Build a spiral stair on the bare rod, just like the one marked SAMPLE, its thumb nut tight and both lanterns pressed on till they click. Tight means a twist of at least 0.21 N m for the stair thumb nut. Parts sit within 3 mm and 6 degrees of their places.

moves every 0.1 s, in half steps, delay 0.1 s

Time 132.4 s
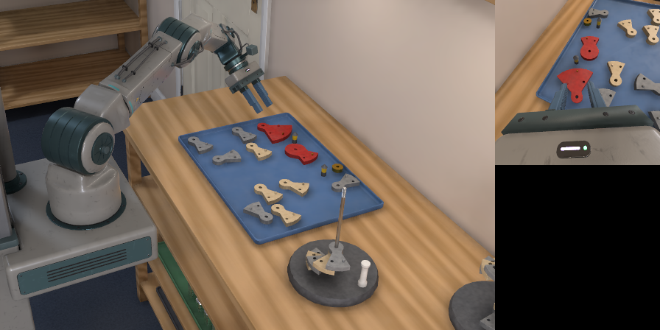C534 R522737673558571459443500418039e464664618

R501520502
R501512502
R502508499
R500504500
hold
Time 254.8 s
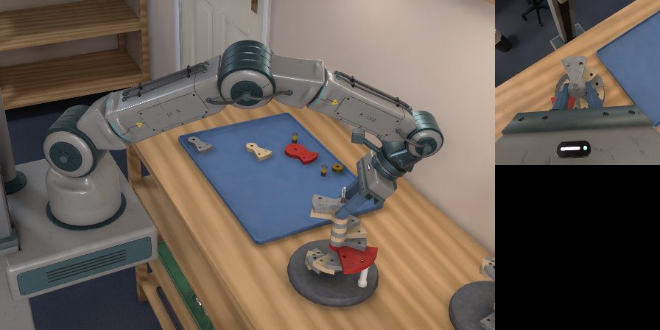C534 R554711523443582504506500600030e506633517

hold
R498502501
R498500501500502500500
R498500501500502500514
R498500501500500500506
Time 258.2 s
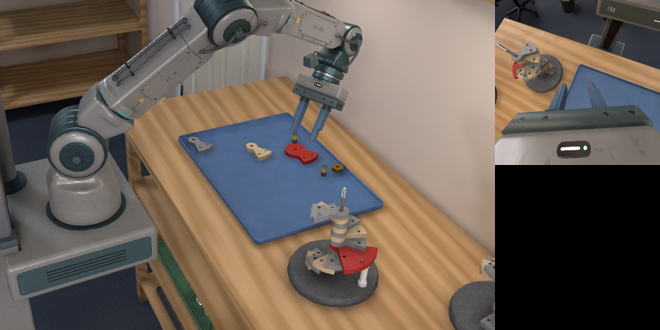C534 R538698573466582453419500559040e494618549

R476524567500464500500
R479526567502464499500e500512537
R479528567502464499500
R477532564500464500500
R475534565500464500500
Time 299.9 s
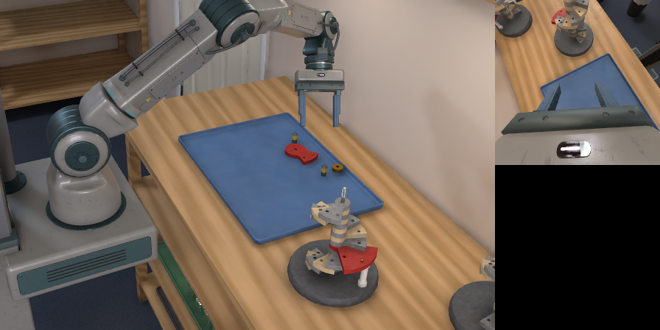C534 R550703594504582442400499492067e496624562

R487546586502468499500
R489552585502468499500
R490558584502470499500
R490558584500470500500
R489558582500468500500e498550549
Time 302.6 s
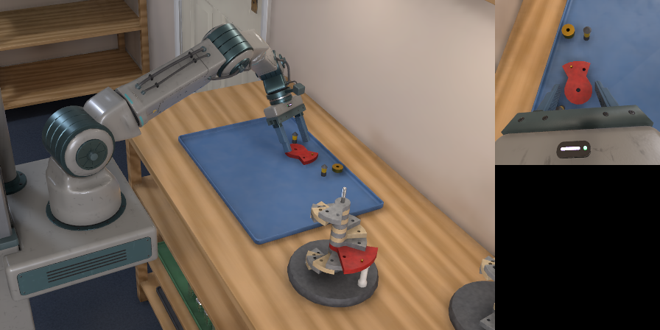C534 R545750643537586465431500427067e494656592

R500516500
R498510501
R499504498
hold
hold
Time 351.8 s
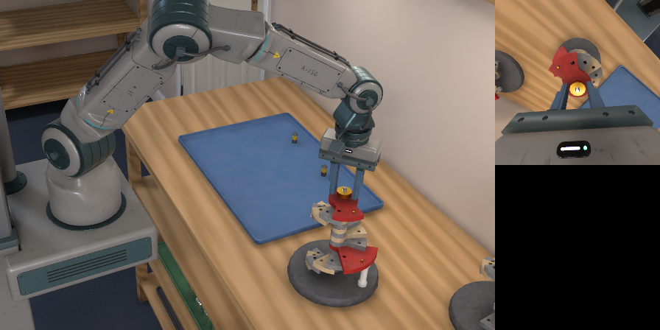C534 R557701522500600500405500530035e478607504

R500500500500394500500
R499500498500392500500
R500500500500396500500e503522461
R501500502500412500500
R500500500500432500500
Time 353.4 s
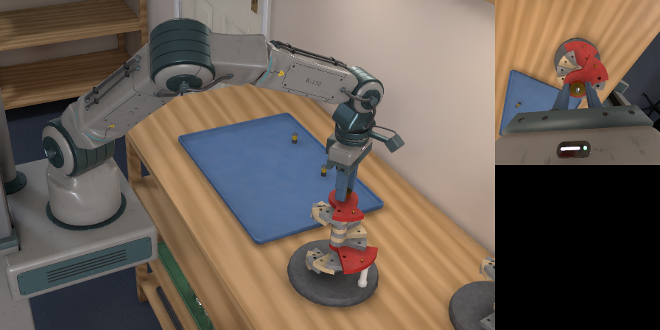C534 R557701523500600499447499415029e479613492

R500500500500540500500
R500502500500566500500
R500502500500590500500
R500500500500602500500e496482530
R500500500500606500500
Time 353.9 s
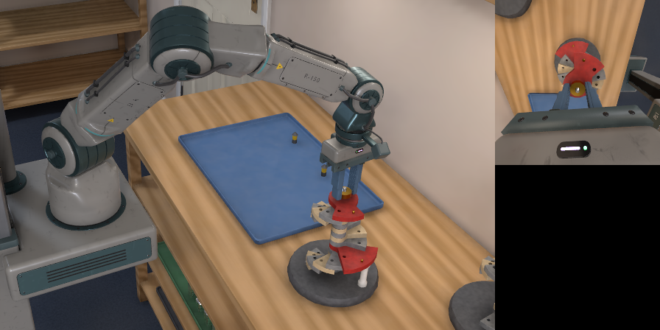C534 R557701523500600500410500456029e479610497

R500500500500608500500
R500500500500608500500
R500500500500606500500
R500500500500606500500e500488528
R501500502500606500500
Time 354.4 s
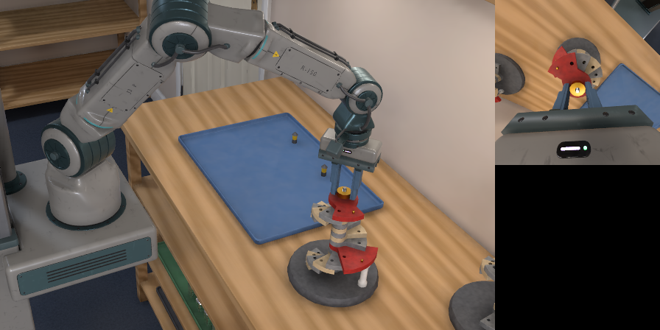C534 R556701522500600501414500551029e478606506

R500500500498606501500
R502500499498606501500
R502500499500608500500
R502500499499608498500
R503500501500606500500e500496523
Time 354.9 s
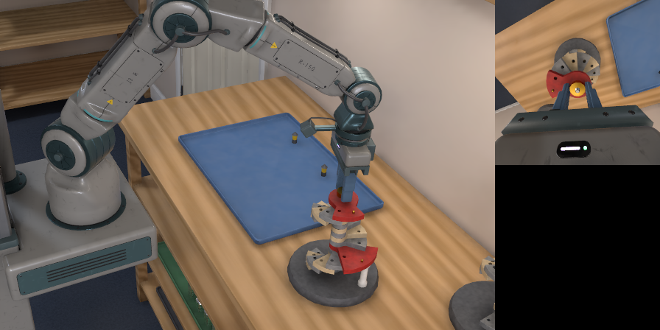C534 R556701523500600501496499600029e478603514

R503500501500606500500
R502500499500606500500
R502500499499606498500
R502500499499606498500
R502500499500608500500e501498522
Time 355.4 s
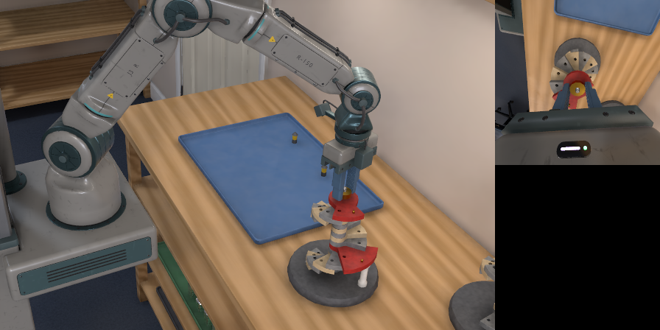C534 R555701524500600500581500559029e478602521

R502500499500608500500
R502500499500606500500
R502500499500606500500
R502500499500606500500
R502500499498606501500e501500522
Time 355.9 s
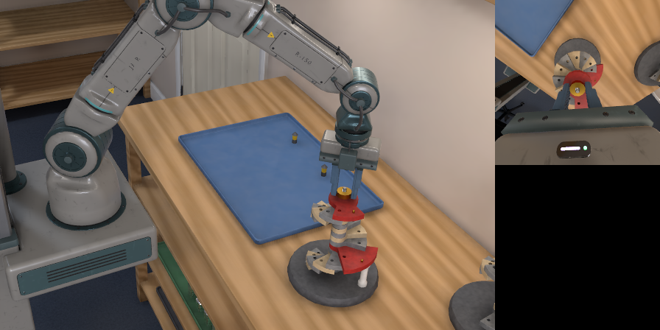C534 R556701524500600500593500464029e479602528

R500498500498598501500
R500498500500580500500
R500498500499554498500
R500498500499524498500
R500498500500506500500
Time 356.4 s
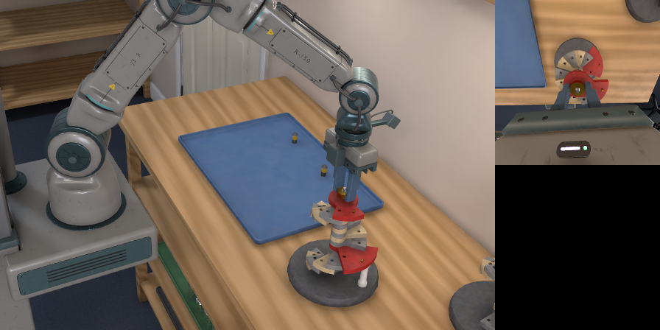C534 R557701524500600500547500412029e479602533

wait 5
R499496498
hold
hold
R500496500500500500496
hold
R500496500500504500505
R499496498500510500500
R499496498500514500500
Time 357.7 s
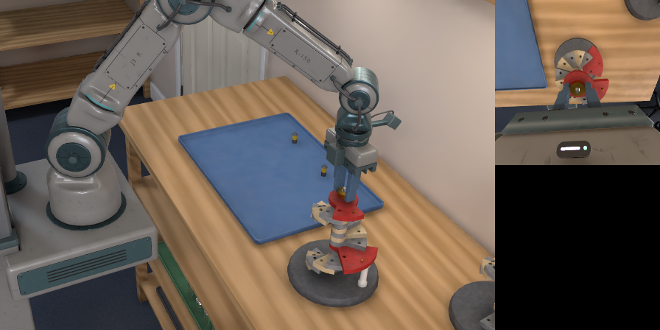C534 R557701524500600500546500411029e479602534

R500496500500516500500
R500496500500514500500
R500496500500510500500
hold
R500496500500502500500
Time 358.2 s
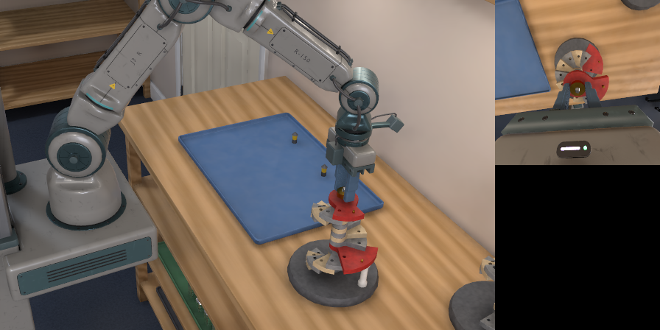C534 R557701524500600500535500406029e479602534

hold
hold
R500496500500500500507
R500496500500502500500
R500496500500512500500
R500496500500526500500
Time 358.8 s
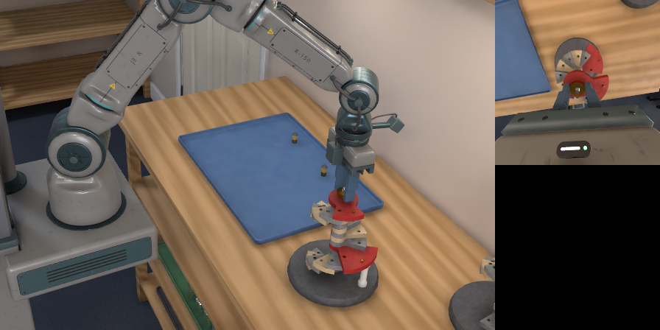C534 R557701524500600500532500405029e479602535

R500496500500538500500
R499496498500546500500
R499494498500550500500
R499496498500550500500e504506544
R499498498498548501500e510518582
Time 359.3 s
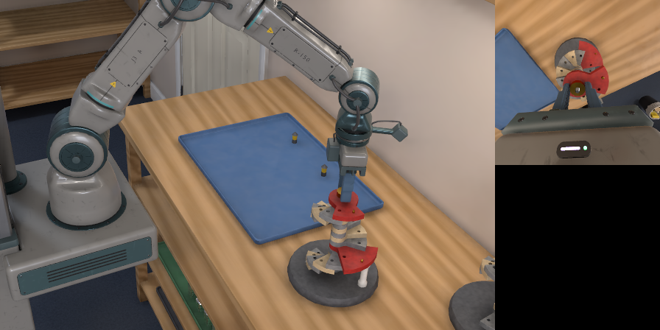C534 R557701524500600500494500400029e479602537

R499498498498548501500e516532604
R499498498497542499500e516540601
R500498500497532499500e516542585
R500496500497518499500e512528553
hold
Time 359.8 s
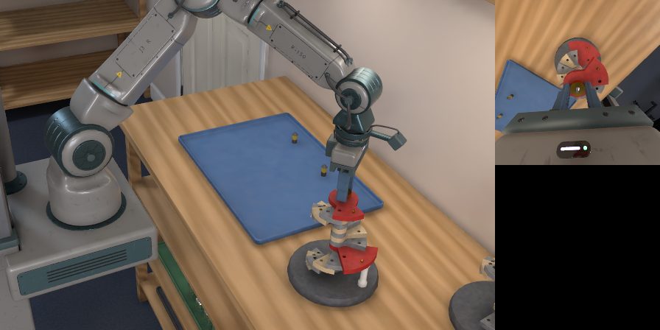C534 R557701524500600500459500409029e483610560

R502498499500502500500
hold
R500498500500500500515
R500498500500500500506
hold
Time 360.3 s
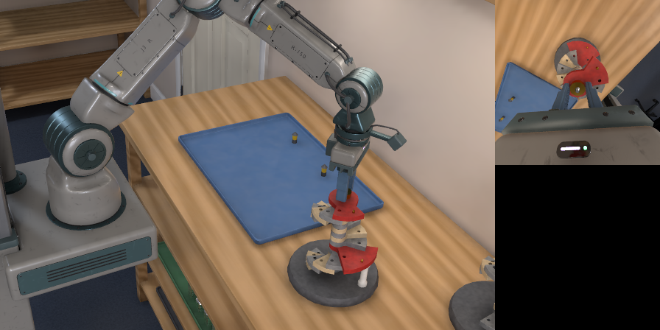C534 R557701524500600500457500410044e484612563

R499500498
R499500498500496500500
R499500498500476500500e502506508
R500500500500450500500
R501502502500422500500
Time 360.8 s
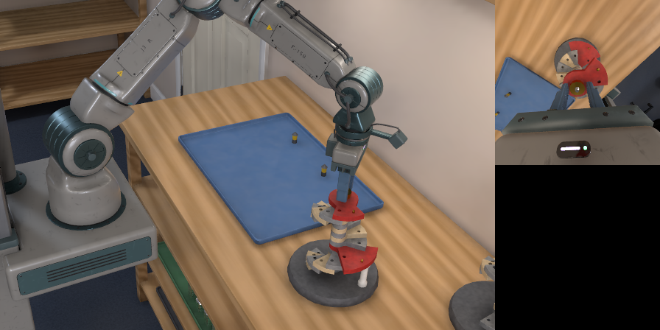C534 R557701523500600500468500405035e484612563

R499500498500404500500
R499498498500396500500
R500500500500394500500
R501500502500392500500
R500500500500392500500
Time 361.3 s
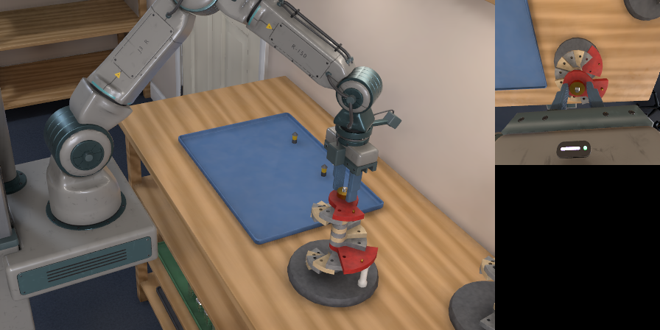C534 R557701524500600499555500417035e482608556

R500498500500394500500
R498498501500394500500
R500500500500394500500
R500500500501394502500
R500500500501394502500
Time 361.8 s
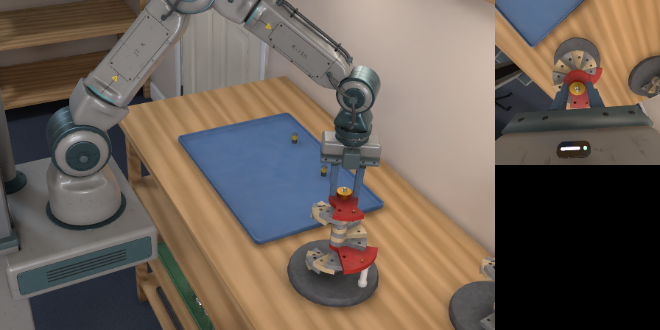C534 R556701524500600500600500501035e480604548

R500500500500394500500
R499500498500394500500
R499500498500392500500
R500500500500392500500
R498500501500394500500
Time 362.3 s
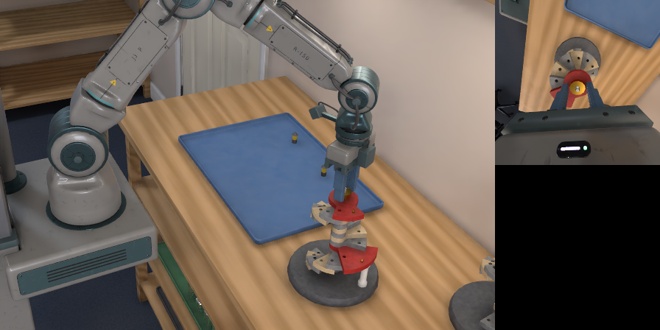C534 R556701523500600500554500584035e480602540

R500500500500394500500
R500500500500394500500
R500500500500394500500
R500500500500394500500
R500500500500394500500
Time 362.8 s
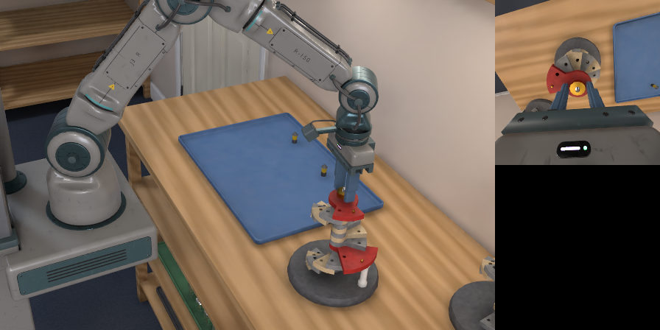C534 R556701523500600500459500591035e479601533

R500500500500394500500
R500498500500394500500
R500498500500394500500
R500500500500408500500
R500500500500428500500
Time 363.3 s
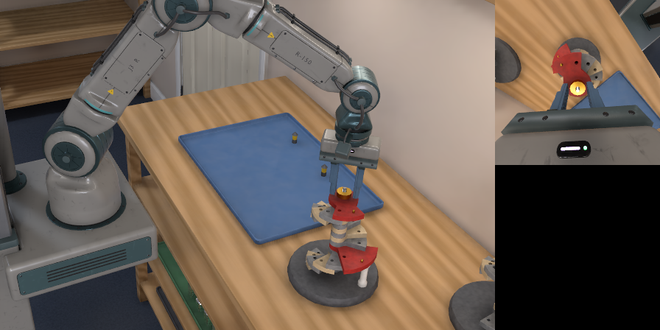C534 R557701523500600500401500517035e478601526

R500500500500460500500
R500500500500486500500
hold
hold
R500500500500500500497
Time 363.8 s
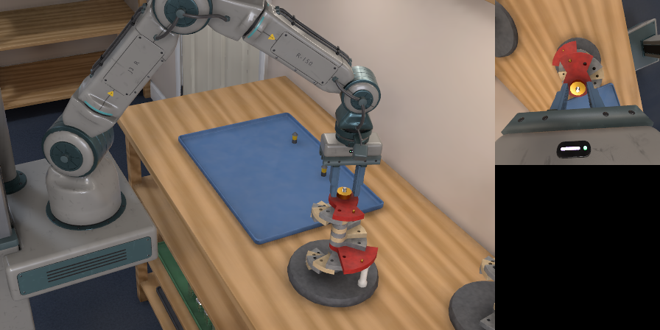C534 R557701523500600500400500491035e478601524

hold
R500500500500500500497
hold
R500500500500500500497
hold
R500500500500504500500
R500500500500524500500
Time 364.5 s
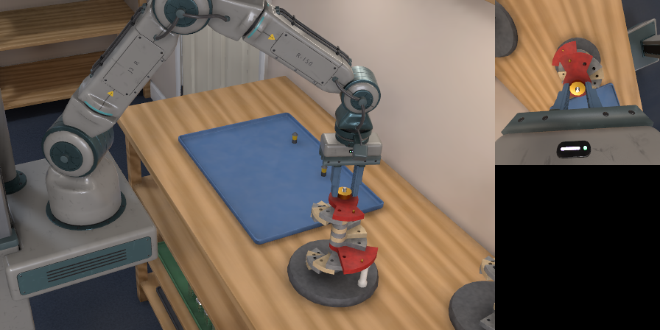C534 R557701523500600500400500491029e478601524

R500500500500548500500
R500500500500572500500
R500500500500590500500
R500500500500598500500
R500500500500600500500
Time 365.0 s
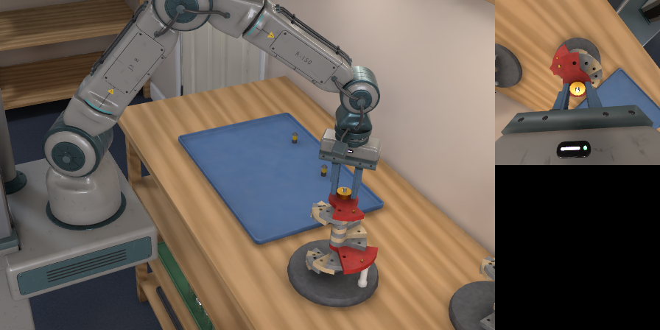C534 R557701523500600500409500541029e478601527

R500500500500602500500
R500500500500600500500
R500500500500586500500
R500500500500568500500
R500500500500540500497
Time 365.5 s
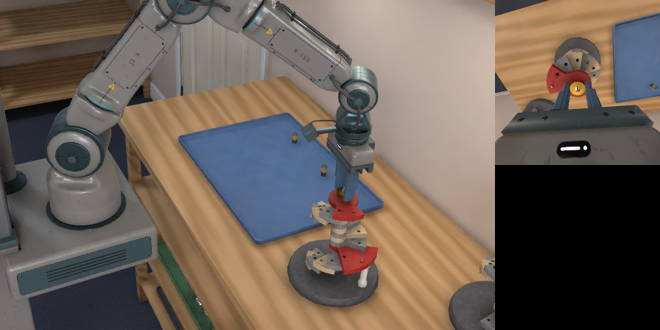C534 R556701523500600500474500597028e479601533

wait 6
R500502500
hold
hold
R500502500500500500496
hold
R500502500500506500500
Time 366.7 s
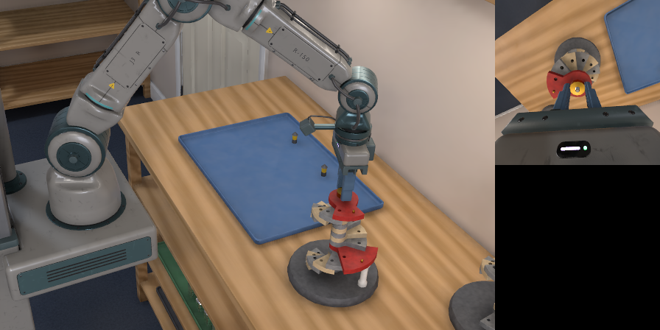C534 R556701523500600500492500600027e479601534

R500502500500510500505
R500502500500516500500
R500502500500520500500
R500502500500518500500
R500502500500514500500
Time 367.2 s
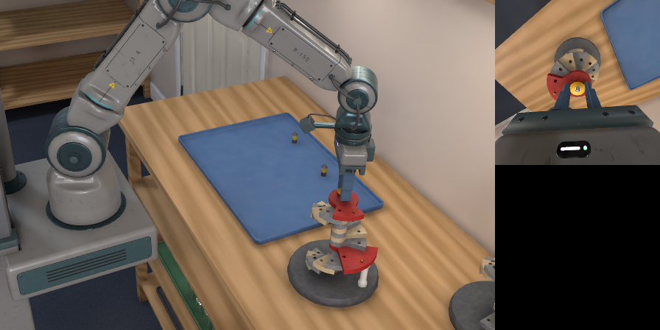C534 R556701523500600500503500600027e479601535

hold
hold
R500502500500502500506
hold
R500502500500508500500
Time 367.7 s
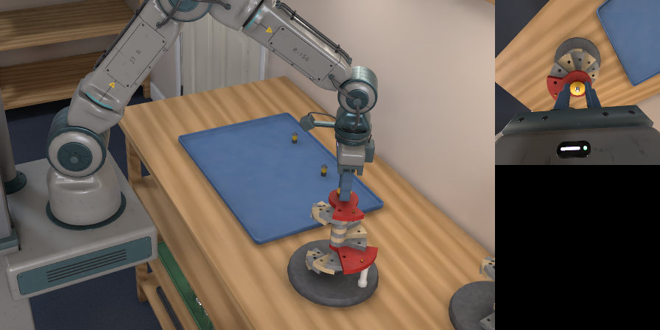C534 R556701523500600500509500600027e479601535

R500502500500516500500
R502502499500524500500
R502502499500530500500
R502502499500528500500
R502502499500520500500
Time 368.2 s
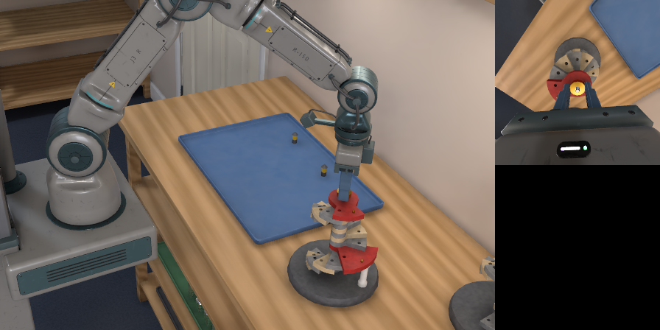C534 R556701523500600500525500597027e479602537

R502502499500512500500
hold
hold
R500502500500508500500
R500502500500516500500
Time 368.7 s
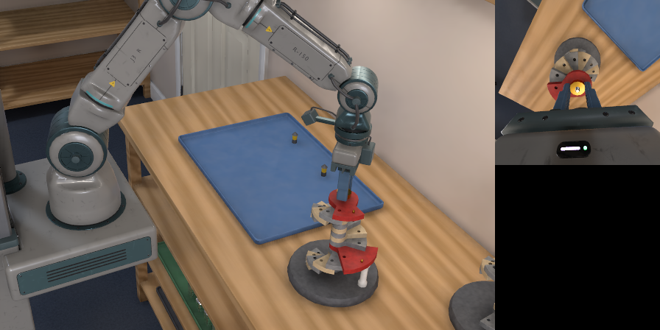C534 R556701523501600500534500594027e479602537

R500502500500524500500
R500502500500530500500
R502502499500528500500
R502502499500522500500
hold
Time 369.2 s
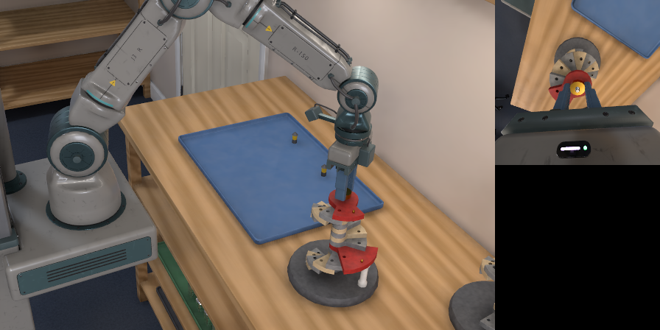C534 R555701523501600500553500585027e479602539

hold
hold
R502502499500508500500
R502502499500518500500
R502502499500526500500
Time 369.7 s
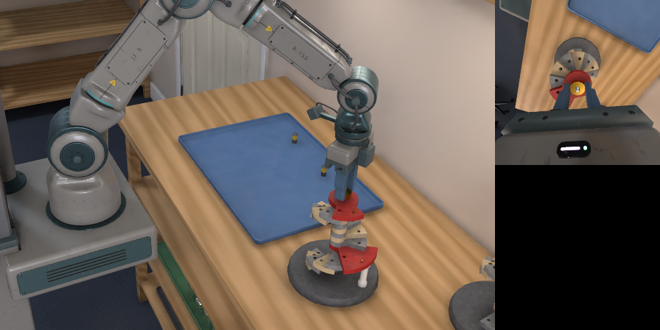C534 R555701523501600500559500581027e479602539

R502502499500530500500
R502502499500526500500
R502502499500520500500
R501502497500512500500
hold
